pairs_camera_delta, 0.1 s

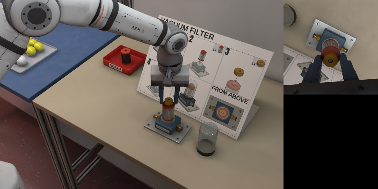R 86 16 977, 3 74 67, -100 -2 7, 34. Base. Camera 799, -3 -74 -67

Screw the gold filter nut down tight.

position x=+0 y=+0 z=+0 rotation rx=-0.9 ry=-21.5 rz=-19.4 | base forward=+0 left=+0 turn_left=+0.0
